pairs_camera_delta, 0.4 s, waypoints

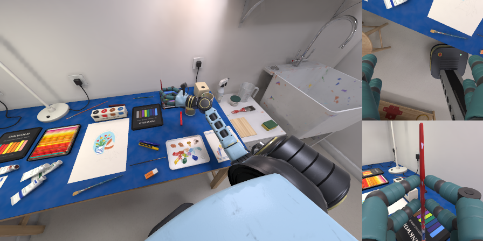R -91 -136 624, -91 -31 27, 41 -69 60, 3, tips 19 -10 131, 19 10 131, -19 10 131, -19 -10 131. L -503 78 208, 0 66 75, 83 -42 37, 112, tips 19 66 131, 19 -66 131, -19 -66 131, -19 66 131. Base. Head -34 49. Camera 613, 0 -66 -75

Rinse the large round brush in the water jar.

R: position x=+56 y=-32 z=+18 rotation rx=+0.2 ry=+4.0 rz=+4.7 grip=-3 thumb thumb_x=+0 thumb_y=+2 thumb_z=-1 index index_x=+0 index_y=-4 index_z=-2 middle middle_x=+0 middle_y=-4 middle_z=-2 ring ring_x=+0 ring_y=+4 ring_z=-2 | L: position x=+0 y=+0 z=+0 rotation rx=+0.0 ry=-0.1 rz=+0.1
